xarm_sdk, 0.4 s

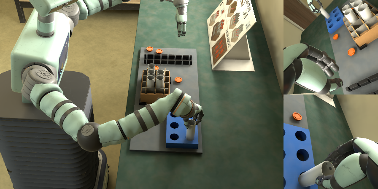R 641 -271 118, 0 0 -100, 71 71 0, 24, tips 14 20 105, 18 58 106, 3 55 105. L 598 217 174, 0 0 -100, -27 96 0, 12, tips 12 -27 104, 20 -52 105, 5 -52 105. Base. Camera 544 -1227 1146, -6 73 -68, 100 7 -2
right.set_servo_cartesian([641.5, -270.9, 118.5, 179.8, -0.2, 135.0])
right.set_gripper_position(253)
right.move_thumb(13.6, 19.8, 105.2)
right.move_index(18.0, 57.7, 106.0)
right.move_middle(3.0, 55.0, 105.4)
left.set_servo_cartesian([598.2, 216.8, 173.5, 179.8, -0.1, -164.5])
left.set_gripper_position(129)
left.move_thumb(12.4, -26.7, 104.1)
left.move_index(20.1, -51.6, 105.1)
left.move_middle(5.0, -51.5, 104.9)
base.move(0.0, 0.0, 0.0)

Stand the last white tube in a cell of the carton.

right.set_servo_cartesian([641.8, -271.2, 135.6, 179.8, -0.2, 135.0])
right.set_gripper_position(95)
right.move_thumb(13.6, 30.0, 103.1)
right.move_index(18.0, 54.4, 105.2)
right.move_middle(3.3, 49.6, 103.7)
left.set_gripper_position(132)
left.move_thumb(12.4, -26.6, 104.1)
left.move_index(20.1, -52.2, 105.1)
left.move_middle(5.0, -51.6, 104.8)
base.move(0.1, -0.2, 0.0)
